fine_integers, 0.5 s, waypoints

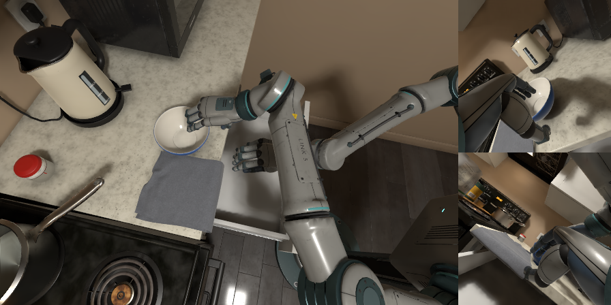R 559 273 945, 46 58 -67, 42 52 74, 30, tips 15 25 122, 21 70 123, 4 70 123, -12 71 119, -28 73 108. L 706 269 994, 20 16 -97, -71 -66 -25, 73, tips 15 -4 122, 21 -92 122, 4 -92 123, -13 -92 119, -28 -92 103. Camera 461 439 1480, 27 -29 -92, -66 -75 5
55945,27274,94475,8862,24958,11171,2998,1504,2505,12180,2100,7002,12284,376,7004,12251,-1216,7050,11921,-2784,7252,10790,70570,26880,99386,-26611,11691,-1681,7285,1511,-379,12181,2103,-9168,12230,394,-9161,12295,-1273,-9212,11941,-2806,-9187,10322

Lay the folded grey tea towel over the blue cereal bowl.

55920,27262,94490,8860,24957,11173,3051,1482,2480,12165,2098,6964,12266,376,7006,12245,-1218,7045,11923,-2779,7252,10825,70364,26204,102579,-26604,11702,-1678,7268,1539,-414,12170,2097,-9210,12204,414,-9156,12322,-1269,-9234,11938,-2807,-9144,10307
